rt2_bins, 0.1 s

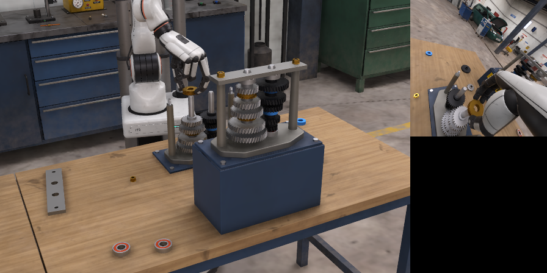R 466 130 1060, 1 -1 -100, 55 84 0, 42, tips 21 33 176, 34 96 178, 9 97 178, -14 61 80, -31 59 72. Base. Camera 2159 -73 1676, -90 13 -43, 16 99 -2

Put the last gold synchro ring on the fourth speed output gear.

0 128 128 126 129 129 128 204 128 128 128 128 128 128 128 128 128 128 128 128 128 128 128 128 128 128
